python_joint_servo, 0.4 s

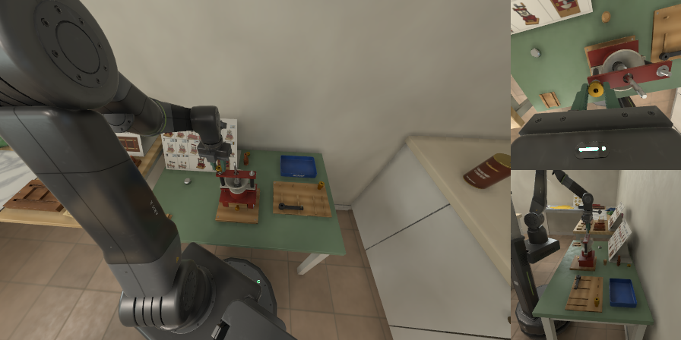R joints 60 26 100 0 54 -167, 209 -387 254, 0 0 -100, -95 -30 0, 28. Torso joints 489. Base. Head -61 50. Camera -133 -69 776, 31 -56 -77, -88 -48 0
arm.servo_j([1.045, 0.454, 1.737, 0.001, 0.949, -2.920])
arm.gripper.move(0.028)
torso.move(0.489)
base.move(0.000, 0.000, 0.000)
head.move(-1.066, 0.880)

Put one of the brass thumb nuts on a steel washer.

arm.servo_j([1.043, 0.471, 1.748, 0.001, 0.921, -2.919])
arm.gripper.move(0.000)
